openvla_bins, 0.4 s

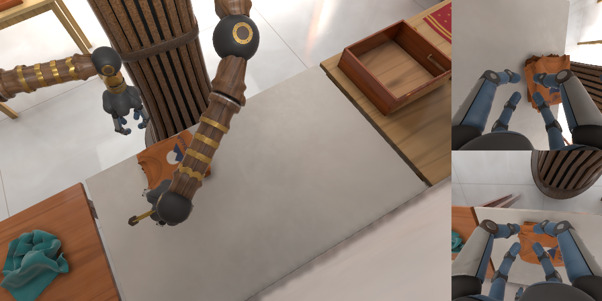R -343 -101 1066, -2 54 84, 96 24 -13, 45, tips 0 -32 179, 32 0 179, 0 32 179, -32 0 179. L -189 162 952, -25 11 96, -91 -36 -19, 45, tips 0 32 179, 32 0 179, 0 -32 179, -32 0 179. Base. Camera 1855, -7 -42 -90

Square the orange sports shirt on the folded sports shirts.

131 143 160 128 128 128 59 128 128 128 128 128 128 128 128 128 128 128 128 130 144 161 128 128 128 58 128 128 128 128 128 128 128 128 128 128 128 128 128 128 128
